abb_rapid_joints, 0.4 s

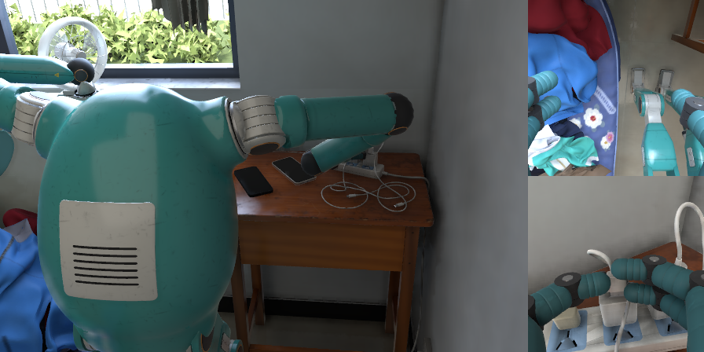R joints 68 80 -90 115 -18 -83 -141, 556 -443 830, 86 -46 -20, -48 -88 -2, 5, tips 0 -13 130, 12 5 130, -12 13 132. L joints 96 93 -76 134 -85 78 -26, 368 276 892, 0 0 -100, 1 -100 0, 95, tips 0 57 146, 12 -56 146, -12 -56 146. Torso joints 421. Base. Camera -945 -410 1585, 86 14 -50, 13 -99 -5
T_ROB_R: MoveAbsJ [68.5,79.9,-90.3,114.6,-18.4,-82.8,-140.5], vmax, fine, tool0;
T_ROB_R: g_MoveTo 4.8;
T_ROB_R: Set_thumb [0.0,-12.9,129.6];
T_ROB_R: Set_index [11.5,4.7,129.6];
T_ROB_R: Set_middle [-11.5,13.4,131.7];
T_ROB_L: MoveAbsJ [96.3,93.0,-76.2,133.8,-85.4,77.9,-26.4], vmax, fine, tool0;
T_ROB_L: g_MoveTo 95.4;
T_ROB_L: Set_thumb [0.0,56.7,145.5];
T_ROB_L: Set_index [11.5,-55.8,146.3];
T_ROB_L: Set_middle [-11.5,-55.8,146.3];
Set_torso [420.9];
Set_base [0.0,0.0,0.0];

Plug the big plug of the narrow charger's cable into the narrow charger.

T_ROB_R: MoveAbsJ [68.2,79.1,-90.4,114.1,-18.4,-82.8,-140.4], vmax, fine, tool0;
T_ROB_R: g_MoveTo 0.0;
T_ROB_R: Set_thumb [0.0,2.9,118.3];
T_ROB_R: Set_index [11.5,-6.4,122.2];
T_ROB_R: Set_middle [-11.5,-2.5,121.9];
T_ROB_L: MoveAbsJ [96.4,92.9,-76.1,133.7,-85.3,78.0,-26.4], vmax, fine, tool0;
T_ROB_L: g_MoveTo 95.8;
T_ROB_L: Set_thumb [0.0,56.4,146.3];
T_ROB_L: Set_index [11.5,-56.2,146.2];
T_ROB_L: Set_middle [-11.5,-56.2,146.2];
Set_base [0.1,0.0,0.0];
